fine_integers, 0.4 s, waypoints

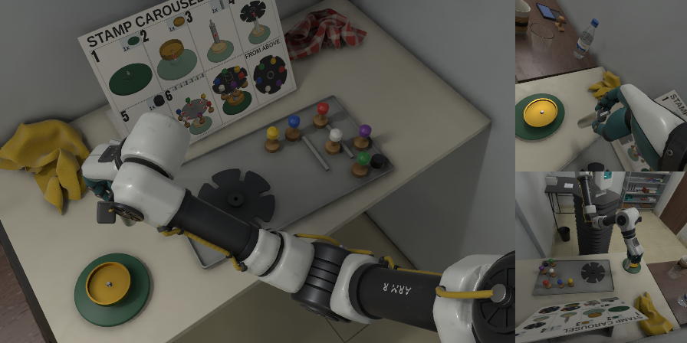R 541 -322 185, 0 0 -100, 99 -14 0, 18, tips 15 30 124, 23 64 125, 6 64 125, -10 43 56, -22 42 51. Base. Camera 221 -26 885, 13 -50 -85, -96 -28 2
54074,-32195,18489,23740,20534,4,1843,1514,3046,12383,2311,6423,12522,569,6355,12478,-1022,4271,5569,-2190,4170,5101,0,0,0

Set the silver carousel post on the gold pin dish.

54077,-32182,18539,23749,20577,49,423,1513,4546,11883,2257,5618,12317,560,5748,12207,-1057,4221,5621,-2072,3985,5260,-3887,-5986,1775
